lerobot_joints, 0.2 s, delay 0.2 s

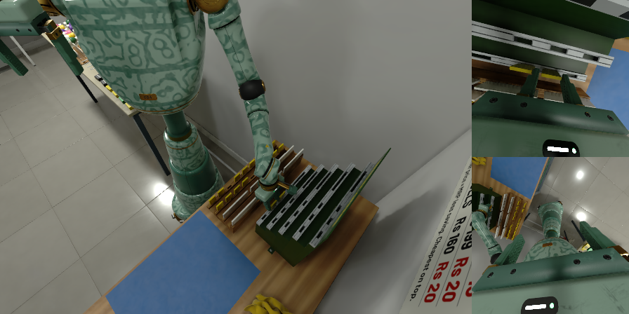R joints 122 25 -93 106 -96 112 -136, 342 -65 714, 0 0 -100, 0 -100 0, 110. L joints 7 22 -1 69 35 -79 66, 390 442 167, 16 18 -97, 74 -67 0, 43. Torso joints 711. Base. Camera 728 337 959, -57 -4 -82, -3 100 -3
{"right_j1.pos": 122.0, "right_j2.pos": 24.6, "right_j3.pos": -93.2, "right_j4.pos": 106.0, "right_j5.pos": -95.9, "right_j6.pos": 112.2, "right_j7.pos": -135.6, "right_grip.pos": 100, "left_j1.pos": 7.2, "left_j2.pos": 21.9, "left_j3.pos": -0.5, "left_j4.pos": 68.8, "left_j5.pos": 35.0, "left_j6.pos": -79.1, "left_j7.pos": 66.0, "left_grip.pos": 39, "t1.pos": 711.4, "forward.pos": 0.0, "left.pos": 0.0, "turn_left.pos": 0.0}

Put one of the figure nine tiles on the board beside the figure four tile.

{"right_j1.pos": 122.0, "right_j2.pos": 24.7, "right_j3.pos": -93.2, "right_j4.pos": 106.1, "right_j5.pos": -95.9, "right_j6.pos": 112.2, "right_j7.pos": -135.5, "right_grip.pos": 100, "left_j1.pos": 2.7, "left_j2.pos": 21.9, "left_j3.pos": 0.2, "left_j4.pos": 79.4, "left_j5.pos": 37.2, "left_j6.pos": -86.8, "left_j7.pos": 71.2, "left_grip.pos": 39, "t1.pos": 711.5, "forward.pos": 0.1, "left.pos": 0.0, "turn_left.pos": 0.0}
